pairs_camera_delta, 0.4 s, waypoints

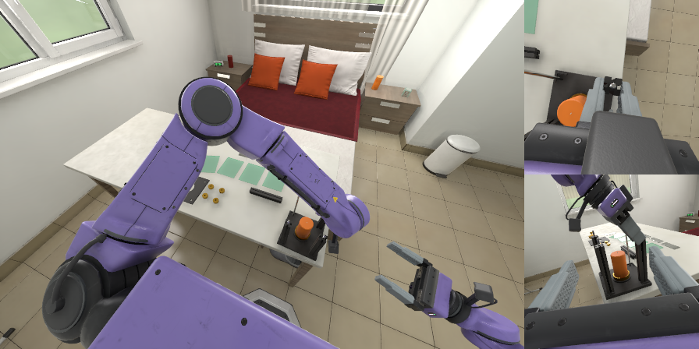R 330 230 464, -77 -51 37, 63 -60 49, 94. L 225 119 587, 22 14 96, 91 32 -26, 22. Base. Camera 694, 0 -63 -77

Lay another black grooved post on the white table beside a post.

R: position x=+0 y=+0 z=+0 | L: position x=-1 y=-8 z=-10 rotation rx=+0.0 ry=-0.1 rz=+0.0 grip=-21 | base forward=+0 left=+0 turn_left=+0.0
